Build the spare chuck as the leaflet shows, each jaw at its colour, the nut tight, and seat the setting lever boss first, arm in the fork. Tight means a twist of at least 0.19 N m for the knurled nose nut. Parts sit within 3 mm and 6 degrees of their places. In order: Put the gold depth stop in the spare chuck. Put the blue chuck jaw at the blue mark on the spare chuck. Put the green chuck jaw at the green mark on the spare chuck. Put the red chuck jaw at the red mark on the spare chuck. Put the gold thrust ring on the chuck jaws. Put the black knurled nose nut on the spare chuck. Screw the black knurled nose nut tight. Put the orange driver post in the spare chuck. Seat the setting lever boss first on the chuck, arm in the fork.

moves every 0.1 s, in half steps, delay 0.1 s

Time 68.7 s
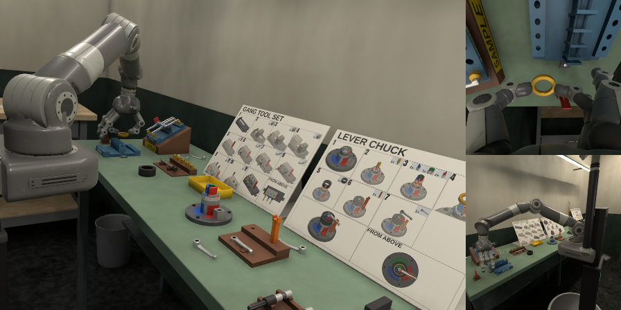C514 R388582631490599511414497448038t500468658i530598675m500530660r470595676e410485532

R558456407498536501500
R560462404498534501500
R562468400497530499500
R564470399497528499500
R564474399498526501500e498436417
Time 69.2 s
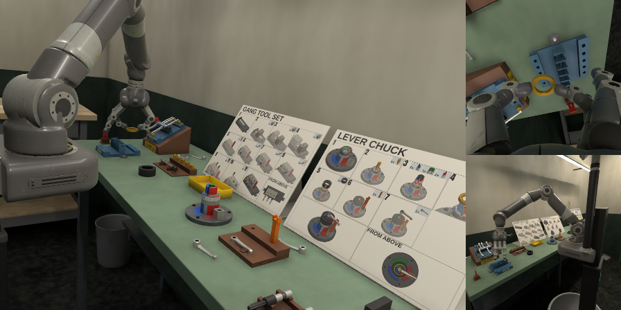C514 R405571605494599514402497479038t500468658i530598675m500530660r470595676e417460510

R564476399498526501500e493444417
R564478399497524499500
R564482399497524499500
R564482399497522499500
R564484399497522499500
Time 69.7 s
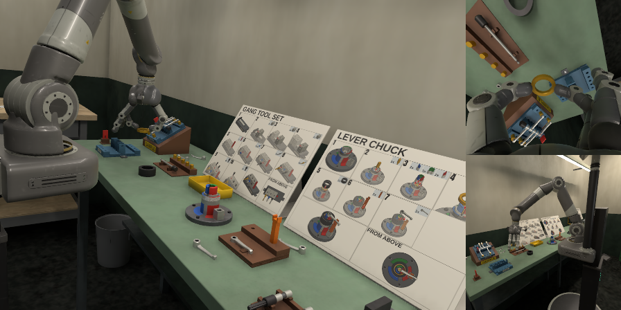C514 R423565577497599515400497503038t500468658i530598675m500530660r470595676e415445486

R566486398497522499500
R566486398498522501500
R566488398498522501500
R566490398497522499500
R567490399497522499500
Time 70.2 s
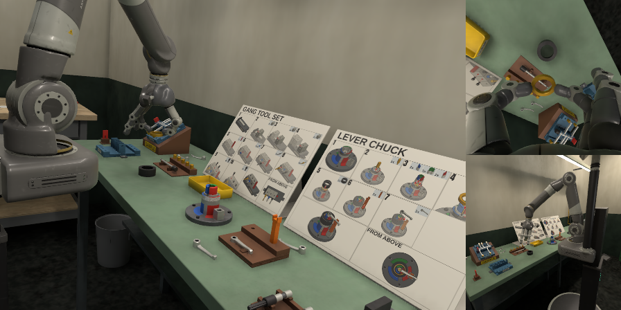C514 R441561549501599515403497525038t500468658i530598675m500530660r470595676e408437466

R567492399497522499500
R566494398497520499500
R566494398498518501500
R567496399498514501500
R569500398497510499500
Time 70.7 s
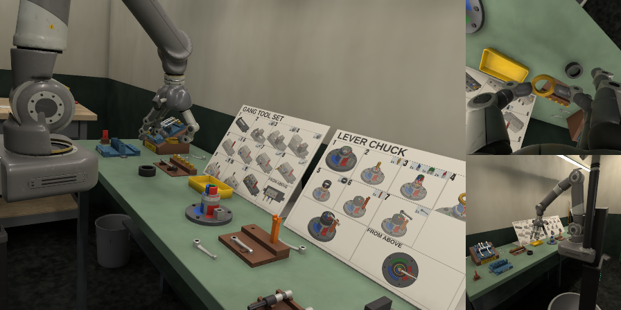C514 R460560521503599515410496543038t500468658i530598675m500530660r470595676e400435454

R570502397
R569504398
R567508397
R569512398
R566518402
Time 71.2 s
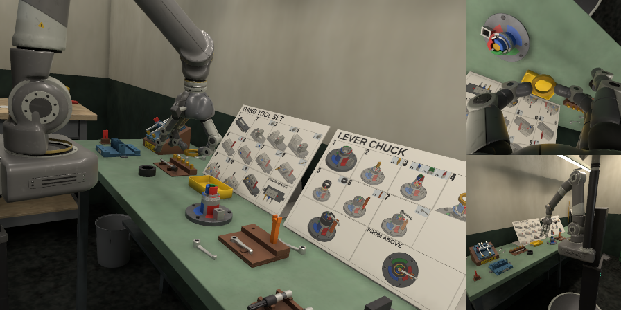C514 R477561495503599515411496546038t500468658i530598675m500530660r470595676e401435451

R562524407
R551532423
R539538445
R523534469
R509524487
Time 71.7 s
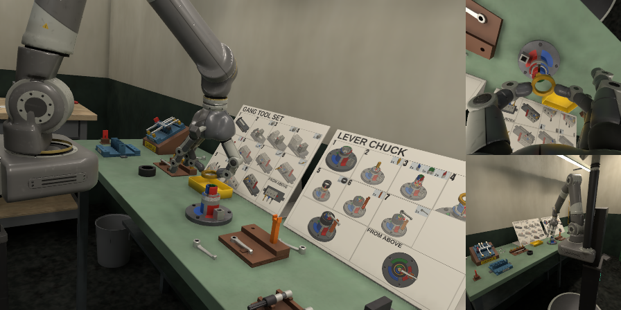C514 R492569472503599514411496546038t500468658i530598675m500530660r470595676e414437452

R501512497
hold
R500500500
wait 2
R501504502498502501500
R502508503496500500500
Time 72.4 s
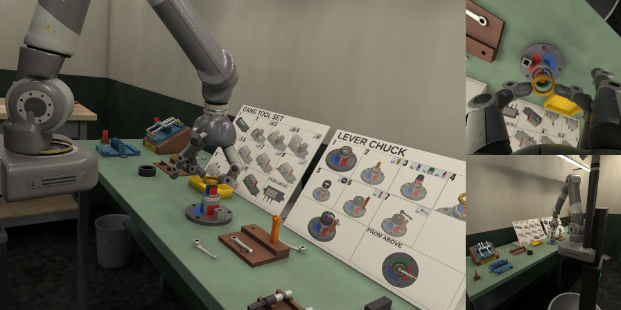C514 R493572471504599514411497546038t500468658i530598675m500530660r470595676e417437453

R504514502496500500500
R504518502497500502500
R503524501
R503526501
R500522500
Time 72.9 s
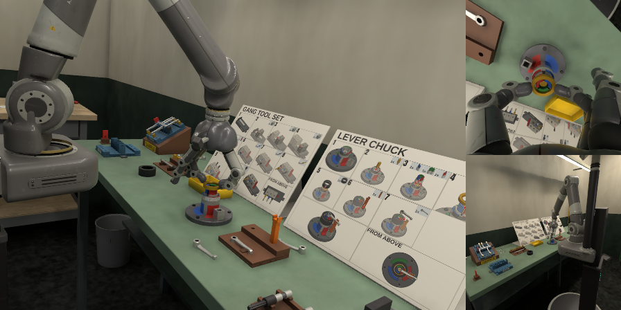C514 R494575471503599511411497546038t500468658i530598675m500530660r470595676e422438455

R500514500
hold
R500502500
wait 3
Rt500503499m500496499
R500500500t500501500m500499500
R500498500t500498500m500502500
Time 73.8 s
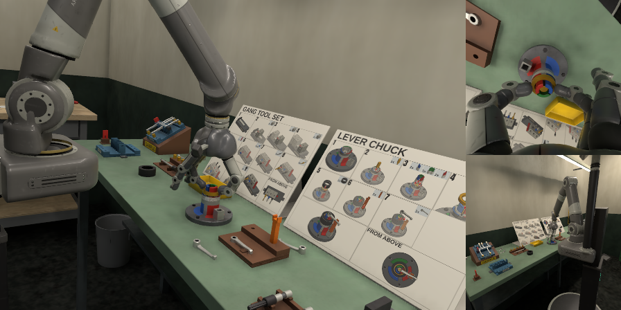C514 R494580471503599511411497546038t500468658i530598675m500530660r470595676e424439456

Rt500497500m500503500
R500492500t500495500m500505500
R500486500i500512493m500503500r500513494
R500476500i500516490r500517491
R500468500i500520487r500520488
R500472500i500515489r500516489
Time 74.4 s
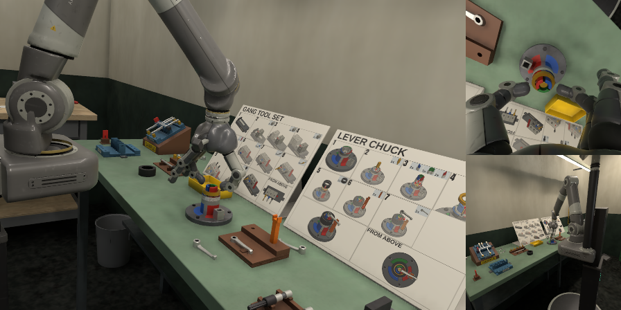C514 R494575471503599511411498546047t500464658i530609669m500534661r470608670e422439455

R500482500i500511491r500513490
R500490500i500507494r500509493
hold
R500500500
Rr500501499
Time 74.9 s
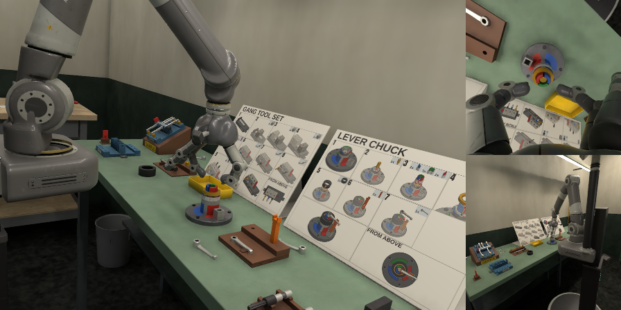C514 R494572471503599511411497546047t500463658i530624657m500534661r470624657e418438454

hold
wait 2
Rt500494507m500507506
Rt500479517m500524516
Rt500461519m500544518
Rt500452512m500548511
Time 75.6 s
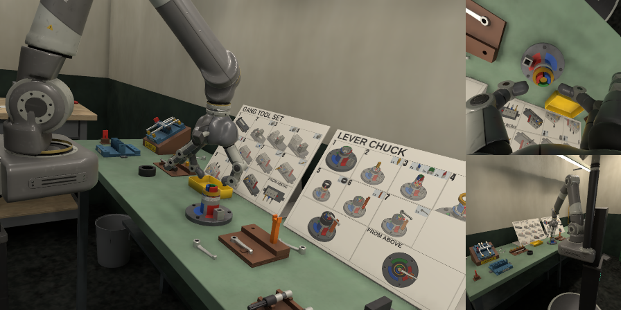C514 R494572471503599511411497546061t500457665i530625657m500542668r470625657e419438454

Rt500467504
Rt500482499
Rt500491497m500504499
hold
R500498500t500500499m500496500
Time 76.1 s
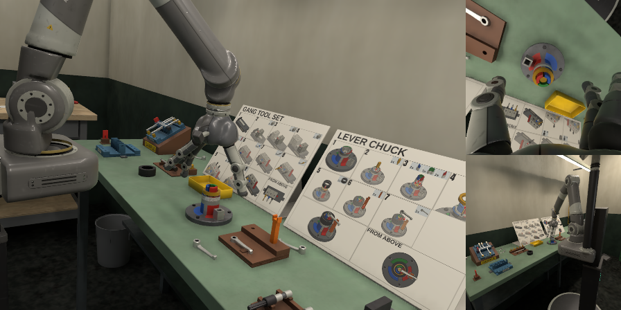C514 R494572471503599511411497546152t500411677i530625657m500590678r470625657e419438454

R497490502t500510499m500488500
R494480509498500501500
R479474527t500510499m500490499
R463472547497498499500t500508499m500490499
R445478570496496500500t500507500m500489500
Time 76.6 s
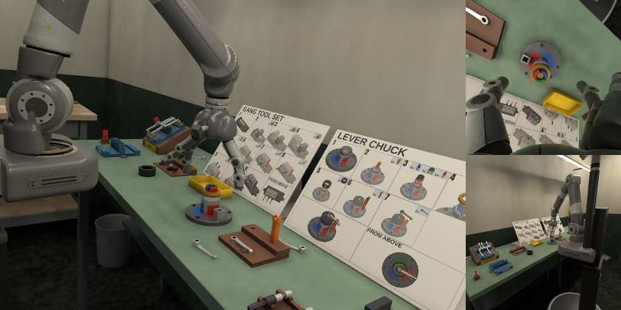C514 R492568474502599510411497546135t500419676i530625657m500578678r470625657e415437453

R433486585497496502500t500507500m500488500
R428496592497494502500t500507500m500488500
R424502594497494502500t500507500m500488500
R423506595497496502500t500507500m500488500
R426510596497496502500t500508500m500488500
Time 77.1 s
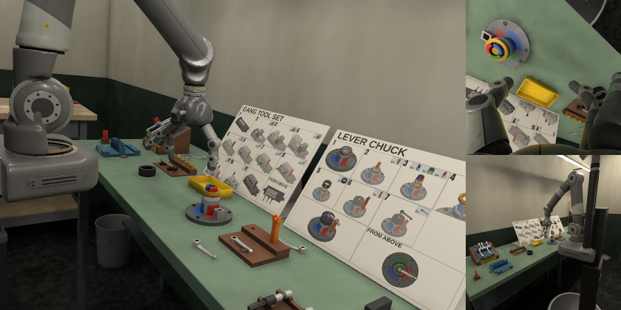C514 R473565497502600506409499542107t500429676i530625657m500560678r470625657e405435454

R426514596497496502500t500509500m500495500
R426518596498496501500t500509500m500495500
R424520594498496501500t500510500
R426524593499494503500t500510500
R430530591499494503500t500499500
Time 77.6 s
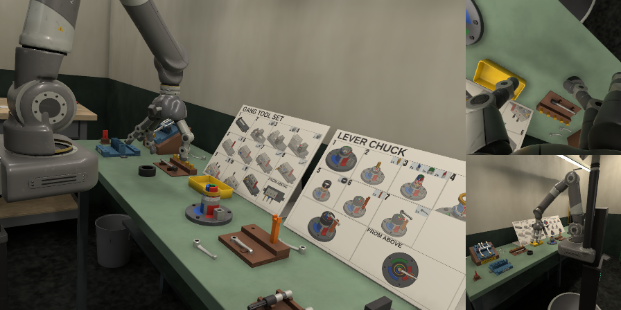C514 R454569521501600502408500540088t500439676i530625657m500550678r470625657e407436461

R434536586498496501500t500503500i500498502m500489499r500497502
R445540570498498501500i500500499m500499500r500500501
R459542551t500504499i500500499m500501500
R479534527t500504499i500501499
R492524510t500504500m500503500
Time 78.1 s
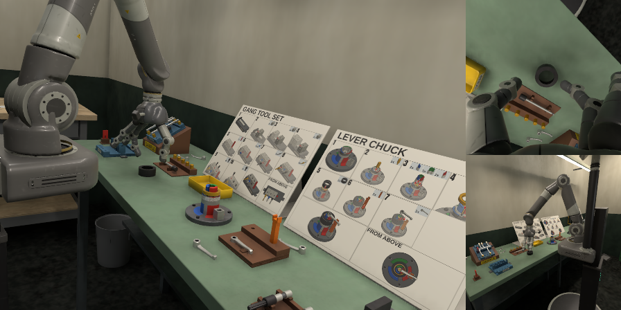C514 R435579544501600499407501537077t500445676i530623658m500545678r470624657e414441477

R498512501
hold
R502500499
hold
hold
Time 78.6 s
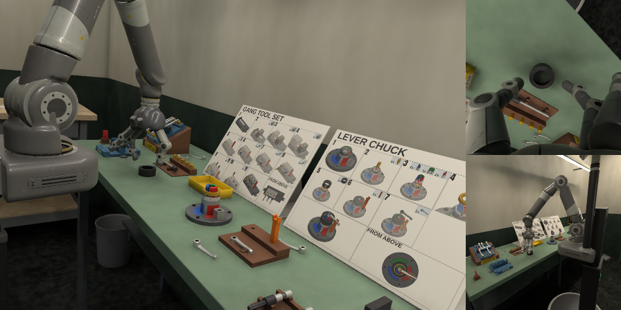C514 R434583545500600500407500536075t500449676i530625657m500548678r470624657e415442480

R502508499500498500500
R504518500
R504532500
R502538499
R500532500
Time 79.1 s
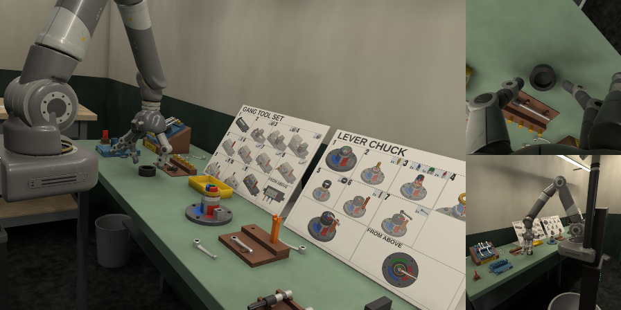C514 R435585545500600500407500536075t500449676i530625657m500548678r470624657e417443482

R498518501
R499508498
hold
R500500500
hold
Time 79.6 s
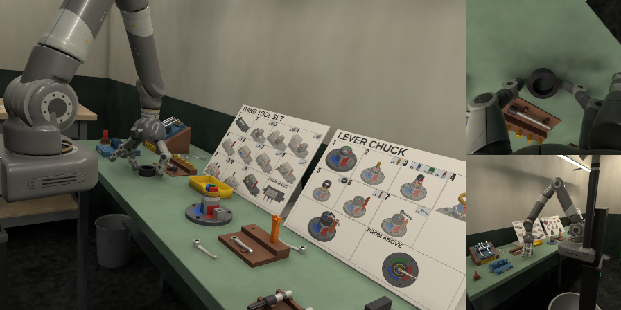C514 R435592545500600500407500536075t500449676i530625657m500548678r470624657e419445485

hold
Rt500505500m500495500
hold
Rt500505500m500495500
Rt500505500m500495500
Rt500505500m500495500
Rt500505500m500495500
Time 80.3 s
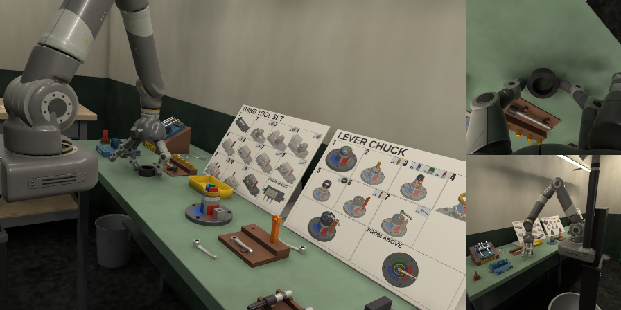C514 R435592545500600500407500536065t500454676i530625657m500543678r470624657e419445485

Rt500505500m500495500
Rt500505500m500495500
Rt500501500m500495500
Rt500503499m500496499
Rt500509498i500495505m500488497r500495504
Rt500515497i500493506m500480495r500493506
R500498500t500516496i500493506m500478494r500492506
